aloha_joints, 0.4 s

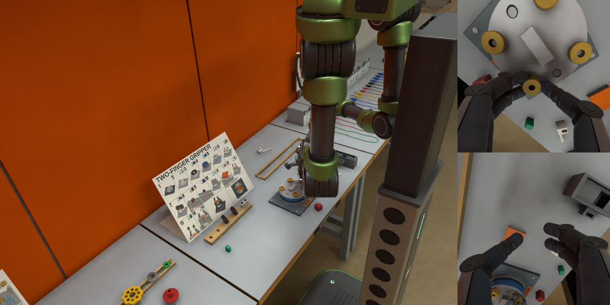R joints 32 -18 102 38 -68 108, 362 -320 921, 0 0 -100, -86 -51 0, 27, tips 0 -23 146, 12 21 146, -12 22 146. L joints -57 -7 85 -14 -39 -158, 306 -90 875, 0 1 -100, 73 -68 -1, 16, tips 0 16 145, 12 -16 146, -12 -17 146. Torso joints 844. Base. Camera -292 983 1883, 57 -60 -56, -76 -64 -10
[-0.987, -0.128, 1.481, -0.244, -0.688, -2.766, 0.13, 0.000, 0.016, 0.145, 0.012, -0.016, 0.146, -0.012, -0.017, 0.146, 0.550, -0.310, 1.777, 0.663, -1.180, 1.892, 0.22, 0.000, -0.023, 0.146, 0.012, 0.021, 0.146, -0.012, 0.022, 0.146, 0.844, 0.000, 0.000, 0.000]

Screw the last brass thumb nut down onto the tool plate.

[-1.069, -0.100, 1.480, -0.583, -0.928, -2.138, 0.18, 0.000, 0.020, 0.145, 0.012, -0.020, 0.146, -0.012, -0.020, 0.146, 0.551, -0.310, 1.776, 0.664, -1.180, 1.891, 0.21, 0.000, -0.022, 0.146, 0.012, 0.021, 0.147, -0.012, 0.021, 0.146, 0.844, 0.000, 0.000, 0.000]
